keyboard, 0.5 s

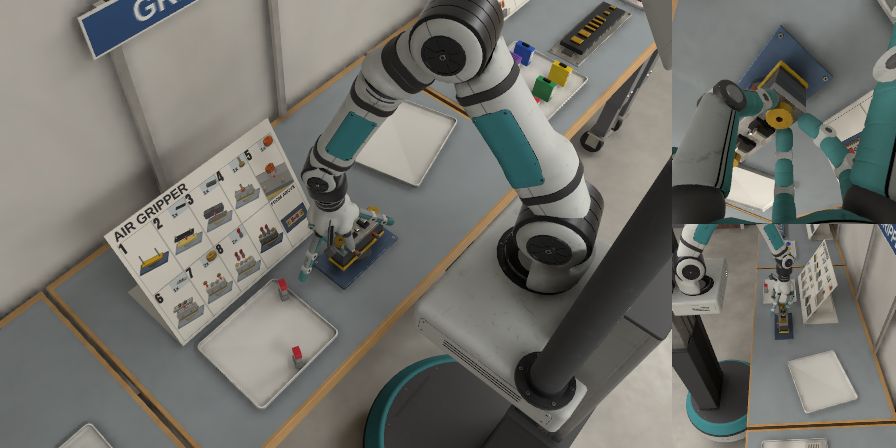R 11 1108 747, 12 99 4, -56 3 83, 29, tips 0 -22 147, 112 -36 130, 13 18 146, -13 19 147, -112 -36 130. Base. Camera 1217, 0 81 58, 100 -1 0

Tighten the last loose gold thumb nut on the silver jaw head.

> d6 w1 q2 index 0 0 -1 little -1 0 -1
